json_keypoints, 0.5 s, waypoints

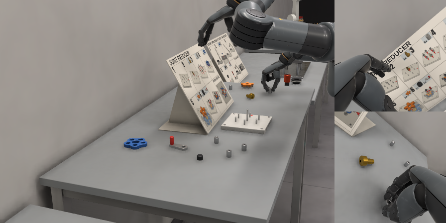R 407 -437 849, 0 0 -100, 100 -1 0, 6, tips 17 34 123, 25 59 124, 6 55 124, -13 42 57. L 503 51 1134, 0 0 -100, -100 0 0, 96, tips 17 13 122, 29 -106 123, 6 -107 125, -18 -107 121. Camera 48 1517 1373, 39 -87 -31, -91 -40 -3
{"right": {"points": [406.9, -437.1, 968.6, 393.4, -437.3, 848.6, 419.7, -437.5, 848.6], "thumb": [16.6, 34.3, 123.0], "index": [24.6, 59.3, 124.3], "middle": [5.6, 55.0, 124.5], "ring": [-13.5, 42.0, 56.8]}, "left": {"points": [502.7, 51.0, 1254.2, 444.5, 51.0, 1134.2, 560.5, 51.0, 1134.1], "thumb": [16.9, 12.7, 122.0], "index": [29.1, -106.0, 123.5], "middle": [5.6, -106.9, 124.6], "ring": [-18.0, -107.0, 121.0]}}

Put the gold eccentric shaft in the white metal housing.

{"right": {"points": [407.1, -437.4, 962.8, 393.8, -437.7, 842.8, 419.5, -437.8, 842.7], "thumb": [16.6, 33.1, 123.0], "index": [24.6, 60.3, 124.3], "middle": [5.6, 56.0, 124.5], "ring": [-13.5, 41.2, 56.7]}, "left": {"points": [502.6, 51.2, 1254.1, 444.5, 51.1, 1134.2, 560.5, 51.1, 1134.1]}}
